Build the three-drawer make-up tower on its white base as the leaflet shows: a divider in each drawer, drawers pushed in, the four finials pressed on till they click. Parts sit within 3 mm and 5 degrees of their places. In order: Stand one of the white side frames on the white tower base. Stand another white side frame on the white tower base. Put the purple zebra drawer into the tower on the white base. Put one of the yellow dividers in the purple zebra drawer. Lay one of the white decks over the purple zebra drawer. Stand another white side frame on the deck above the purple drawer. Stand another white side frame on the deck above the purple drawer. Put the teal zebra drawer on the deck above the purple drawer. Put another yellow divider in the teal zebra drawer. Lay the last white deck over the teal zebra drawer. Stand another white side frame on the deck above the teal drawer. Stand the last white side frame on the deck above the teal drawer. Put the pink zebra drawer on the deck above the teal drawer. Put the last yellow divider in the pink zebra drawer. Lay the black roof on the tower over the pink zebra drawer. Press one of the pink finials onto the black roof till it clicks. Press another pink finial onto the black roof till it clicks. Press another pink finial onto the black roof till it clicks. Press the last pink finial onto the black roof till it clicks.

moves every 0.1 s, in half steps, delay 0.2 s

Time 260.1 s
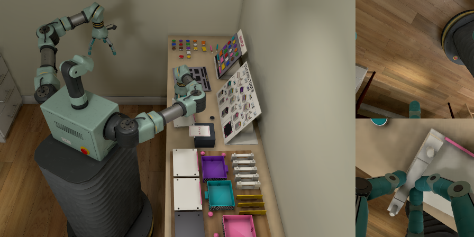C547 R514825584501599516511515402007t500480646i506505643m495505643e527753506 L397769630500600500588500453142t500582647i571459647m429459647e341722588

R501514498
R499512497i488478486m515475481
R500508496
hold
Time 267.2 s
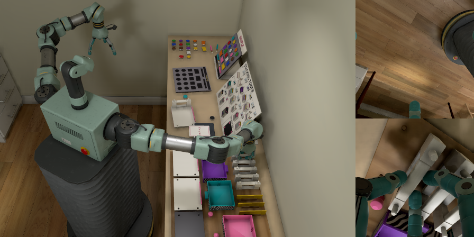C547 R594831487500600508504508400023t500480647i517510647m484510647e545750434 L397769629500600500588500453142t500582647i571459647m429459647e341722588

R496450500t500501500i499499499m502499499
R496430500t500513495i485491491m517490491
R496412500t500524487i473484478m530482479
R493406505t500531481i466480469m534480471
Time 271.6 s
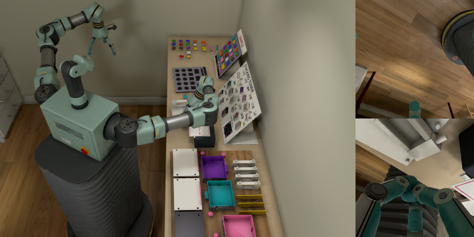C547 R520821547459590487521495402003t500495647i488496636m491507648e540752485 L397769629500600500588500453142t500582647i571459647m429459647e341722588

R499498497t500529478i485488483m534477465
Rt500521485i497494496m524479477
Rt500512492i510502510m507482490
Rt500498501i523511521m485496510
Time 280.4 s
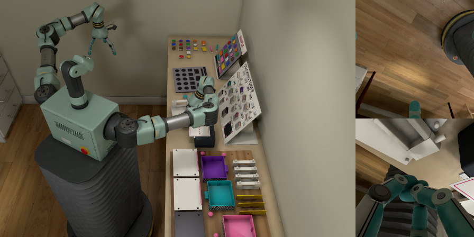C547 R521820547459590487521495402003t500492648i490496637m501509646e540751485 L397769629500600500588500453142t500582647i571459647m429459647e341722588

R510460506502536485500t500456490i548528490m452521490
R509474505504554477500t500478492
R507486504505568471500
R507490504506576469500m497500498
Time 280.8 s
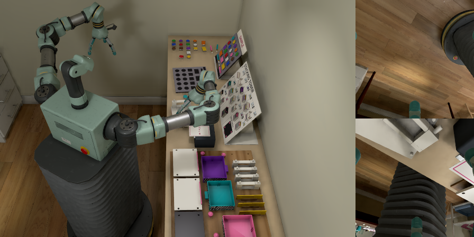C547 R522811548463593493507495400142t500419647i568539648m430543647e541746483 L397769629500600500588500453142t500582647i571459647m429459647e341722588

R506492506505578466500t500498499i502501499
R505494507505578466500
R507496508505578466500t500501500
R508498509507578467500t500501500
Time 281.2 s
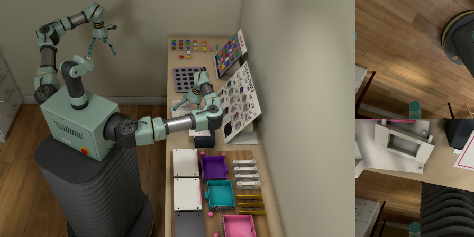C547 R524810550483598508463501407142t500412644i575543644m425543644e543746475 L397769629500600500588500453142t500582647i571459647m429459647e341722588

R510498510507578467500
R507500511507578467500
R507502511505578466500
R506504510505578466500
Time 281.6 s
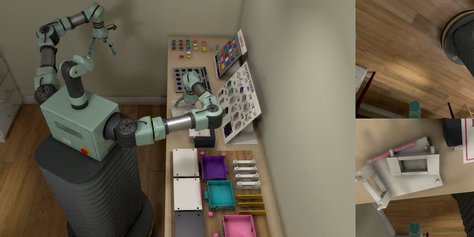C547 R527810552508599514426516435142t500413644i575544644m425543644e543745475 L397769629500600500588500453142t500582647i571459647m429459647e341722588

R506504510505578466500
R506506510505578466500
R506508510505574466500
R505510507506570469500e455480583
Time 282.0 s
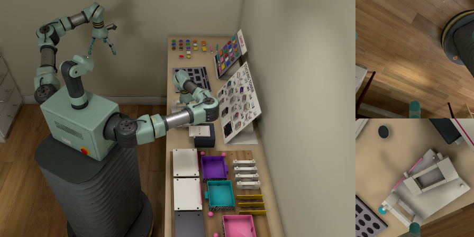C547 R529811554534594507409534476142t500413644i575544644m425543644e540744485 L397769629500600500588500453142t500582647i571459647m429459647e341722588

R508520507504550477500e461484568
R511534509502528488500e471496546
R510534506
R504526500
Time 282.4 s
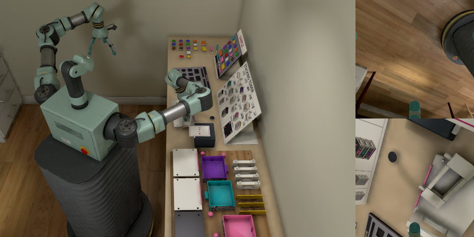C547 R531814555550587494414550511142t500413644i575544644m425543644e533741498 L397769630500600500588500453142t500582647i571459647m429459647e341722588

hold
R499498497
hold
hold
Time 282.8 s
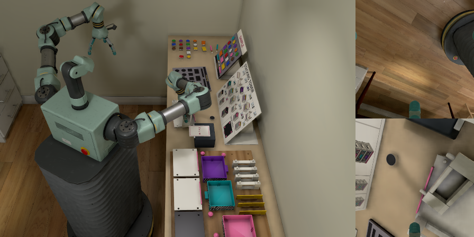C547 R532818556550586493415551513142t500413644i575544644m425543644e532743500 L397769629500600500588500453142t500582647i571459647m429459647e341722588

R501504498501500510500
R505514499503500523500
R511528497506500542500
R514538496508498558500
R516546496511498569500
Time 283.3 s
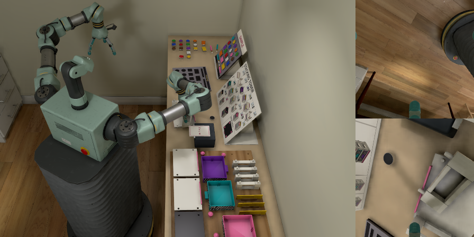C547 R532819556545589493412546513142t500413644i575544644m425543644e533744499 L397769630500600500588500453142t500582647i571459647m429459647e341722588

R515550497512498571500
R513546498511500562500
R510538499509500549500
R505530499505500531500
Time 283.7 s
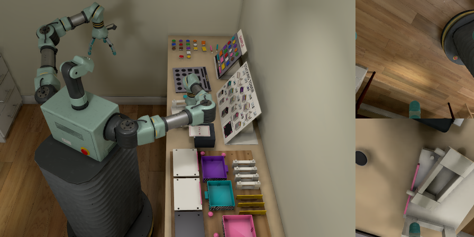C547 R533827556509600498401509514142t500413644i575544644m425543644e538754489 L397769629500600500588500453142t500582647i571459647m429459647e341722588

R501530498
R497530498
R498530496
R499522497
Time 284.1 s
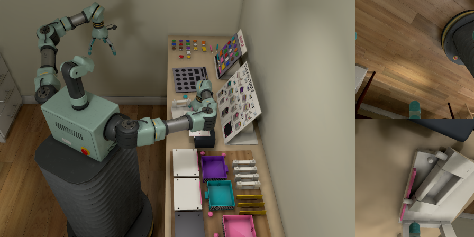C547 R534834556486599502402486514142t500413644i575544644m425543644e539760486 L397769629500600500588500453142t500582647i571459647m429459647e341722588

hold
hold
hold
R498498496t500502501i498499501
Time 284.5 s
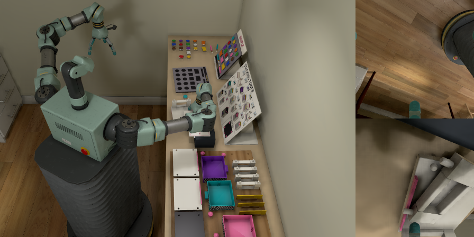C547 R534839556486599502402486514142t500413644i575544644m425543644e538763486 L397769629500600500588500453142t500582647i571459647m429459647e341722588

Rt500511503i491495503m508496503
Rt500512503i489494503m510495503
Rt500510502
Ri490494500m510494501
Ri490494500m511493500
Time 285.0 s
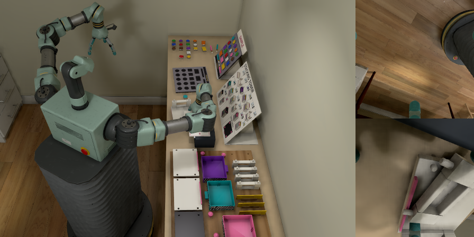C547 R534839556486599502402486514139t500423647i567539647m432540646e538763486 L397769629500600500588500453142t500582647i571459647m429459647e341722588

Rt500507500i501501500m499500500
Rt500508500m499501501
Rt500509500
Rt500507499
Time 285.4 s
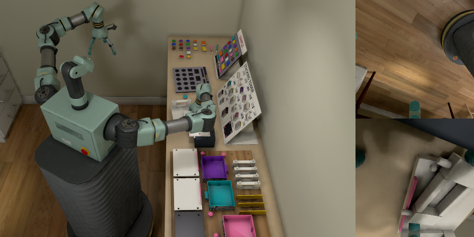C547 R534839556486599502402486514131t500430647i565536646m434537646e538763486 L397769629500600500588500453142t500582647i571459647m429459647e341722588

Rt500506500
Rt500505500
hold
Rt500502500
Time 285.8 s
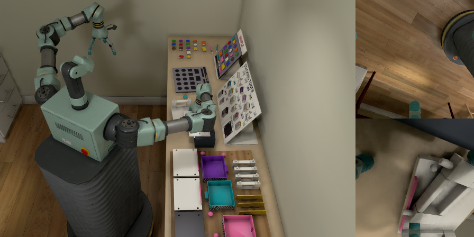C547 R534839556486599502402486514126t500439647i566538647m434538647e538763486 L397769629500600500588500453142t500582647i571459647m429459647e341722588

Rt500502500
hold
Rt500502500
hold
Rt500493500i495497501m505497501
Rt500499501i487492503m513493503
Rt500507501i478487504m522488504
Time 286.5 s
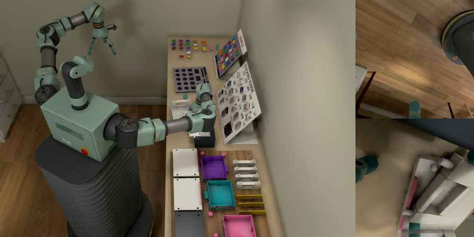C547 R534839556486599502402486514123t500443647i566538647m434538647e538763486 L397769629500600500588500453142t500582647i571459647m429459647e341722588

Rt500514500i475487503m525486503
R501498498
Rt500505500i476492502
hold
